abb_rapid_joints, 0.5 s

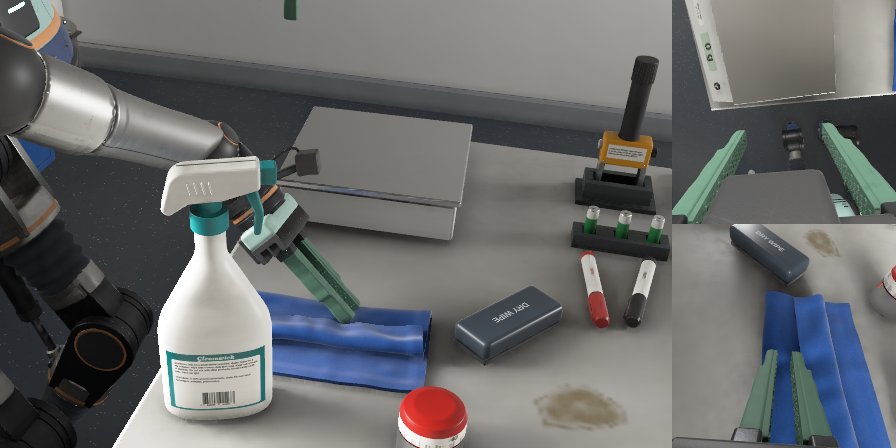R joints 77 22 -118 86 -156 62 100, 580 -132 20, 72 -12 -69, -5 -99 12, 14. L joints 97 37 -82 97 -83 102 -119, 447 157 268, 0 0 -100, 0 -100 0, 80. Torso joints 329. Camera 725 -877 611, -18 83 -54, 97 23 3
T_ROB_R: MoveAbsJ [77.3,21.6,-118.0,86.3,-156.2,61.6,100.3], vmax, fine, tool0;
T_ROB_R: g_MoveTo 13.8;
T_ROB_L: MoveAbsJ [96.5,36.7,-81.6,96.9,-83.2,101.6,-118.7], vmax, fine, tool0;
T_ROB_L: g_MoveTo 80.0;
Set_torso [328.7];

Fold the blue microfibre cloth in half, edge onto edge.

T_ROB_R: MoveAbsJ [77.2,26.9,-117.6,88.4,-157.9,55.7,100.8], vmax, fine, tool0;
T_ROB_R: g_MoveTo 53.2;
T_ROB_L: MoveAbsJ [96.5,36.6,-81.6,96.7,-83.2,101.6,-118.8], vmax, fine, tool0;
